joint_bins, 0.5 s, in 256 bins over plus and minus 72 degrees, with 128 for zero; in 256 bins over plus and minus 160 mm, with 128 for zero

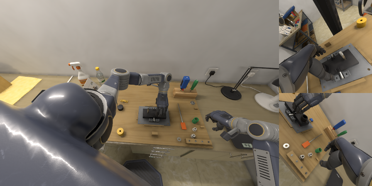R joints 38 41 -58 92 48 -75 -30, 531 -111 206, 11 -7 -99, 56 83 0, 23, tips 15 20 125, 15 73 126, 6 43 74, -10 40 66, -22 40 59. L joints 30 70 -97 49 107 -94 -122, 469 198 120, -4 7 -100, 78 62 2, 88, tips 15 5 124, 21 -98 125, 4 -98 125, -13 -99 122, -27 -96 107. Torso joints 672. Base. Head 40 50. Camera 93 50 759, 49 41 -77, 64 -76 0

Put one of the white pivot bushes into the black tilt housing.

128 122 119 105 143 147 77 61 128 128 128 128 128 128 128 128 128 128 128 128 128 128 128 128 128 128 128 128 128 128 235 128 128 128 128 128 128 128 128 128 128 128 128 128 128 128 127 128 128 128 128 128
